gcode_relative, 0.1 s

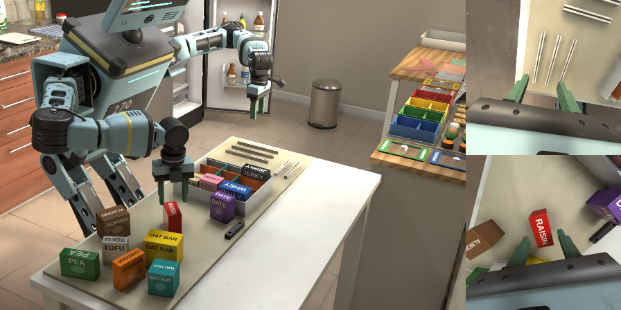R 473 -278 112, 0 0 -100, 69 72 0, 55. L 434 351 168, 0 0 -100, -1 -100 0, 56. Base. Camera 1202 -1352 876, -41 81 -43, 88 47 5

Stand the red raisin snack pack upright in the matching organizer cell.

T1 G91 G1 X0.0 Y-0.4 Z0.0
